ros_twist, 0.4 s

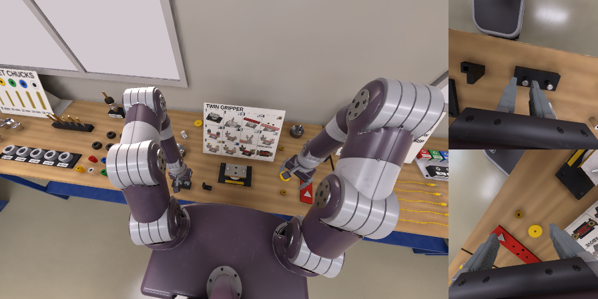R 334 -241 181, 1 0 -100, 64 77 0, 94. L 293 254 60, 0 0 -100, 0 100 0, 26. Base. Head 8 57. Camera 11 10 850, 54 8 -84, 14 -99 0

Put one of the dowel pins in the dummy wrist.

right_twist: {linear: {x: 0.000, y: 0.000, z: 0.000}, angular: {x: 0.00, y: 0.00, z: 0.00}}
right_gripper: {position: 0.094}
left_twist: {linear: {x: 0.000, y: 0.008, z: -0.048}, angular: {x: 0.00, y: 0.00, z: 0.00}}
left_gripper: {position: 0.026}
cmd_vel: {linear: {x: 0.000, y: 0.000}, angular: {z: 0.000}}
head: {pan: 0.00, tilt: 0.00}
